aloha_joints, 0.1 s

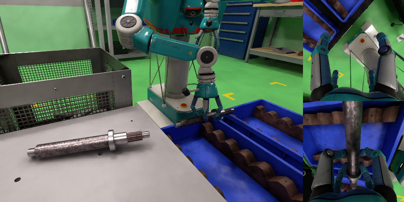R joints 50 39 -54 84 44 -72 -83, 534 -228 410, 20 0 -98, -67 73 -13, 38, tips 0 -26 122, 25 0 122, 0 25 122, -26 0 122. L joints 95 15 -80 113 -101 87 28, 287 -42 610, 0 0 -100, 0 -100 0, 126, tips 0 73 123, 73 0 123, 0 -73 123, -73 0 123. Torso joints 167. Camera 936 -657 745, -80 40 -45, 44 90 1
[1.662, 0.254, -1.400, 1.980, -1.768, 1.527, 0.495, 1.00, 0.000, 0.073, 0.123, 0.073, 0.000, 0.123, 0.000, -0.073, 0.123, -0.073, 0.000, 0.123, 0.875, 0.676, -0.935, 1.466, 0.759, -1.263, -1.445, 0.30, 0.000, -0.026, 0.122, 0.025, 0.000, 0.122, 0.000, 0.025, 0.122, -0.026, 0.000, 0.122, 0.167]

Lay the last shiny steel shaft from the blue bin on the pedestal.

[1.661, 0.253, -1.402, 1.982, -1.770, 1.526, 0.497, 1.00, 0.000, 0.073, 0.123, 0.073, 0.000, 0.123, 0.000, -0.073, 0.123, -0.073, 0.000, 0.123, 0.907, 0.762, -0.874, 1.591, 0.857, -1.382, -1.422, 0.18, 0.000, 0.004, 0.104, -0.015, 0.001, 0.092, 0.000, -0.016, 0.092, 0.015, 0.001, 0.091, 0.167]
